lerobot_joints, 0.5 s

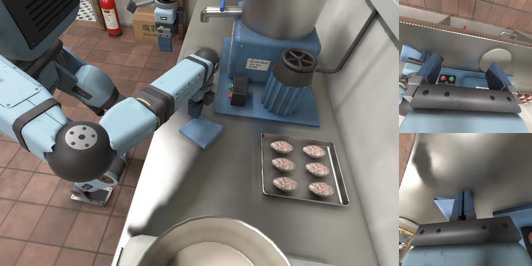R joints 71 24 -90 91 74 -98 97, 565 -121 20, -13 -22 -97, 48 84 -26, 2. L joints 74 23 -77 115 79 -102 89, 457 38 173, 0 0 -100, 0 100 0, 94. Torso joints 307. Camera 625 -619 576, -5 60 -80, 99 14 5
{"right_j1.pos": 70.6, "right_j2.pos": 24.4, "right_j3.pos": -89.6, "right_j4.pos": 90.9, "right_j5.pos": 73.9, "right_j6.pos": -97.6, "right_j7.pos": 97.5, "right_grip.pos": 2, "left_j1.pos": 74.2, "left_j2.pos": 22.9, "left_j3.pos": -77.4, "left_j4.pos": 114.6, "left_j5.pos": 79.2, "left_j6.pos": -101.6, "left_j7.pos": 89.0, "left_grip.pos": 100, "t1.pos": 307.3}

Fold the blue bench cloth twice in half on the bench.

{"right_j1.pos": 71.5, "right_j2.pos": 24.4, "right_j3.pos": -88.7, "right_j4.pos": 90.3, "right_j5.pos": 74.7, "right_j6.pos": -98.6, "right_j7.pos": 96.5, "right_grip.pos": 4, "left_j1.pos": 74.2, "left_j2.pos": 22.9, "left_j3.pos": -77.4, "left_j4.pos": 114.6, "left_j5.pos": 79.2, "left_j6.pos": -101.6, "left_j7.pos": 89.0, "left_grip.pos": 100, "t1.pos": 307.3}
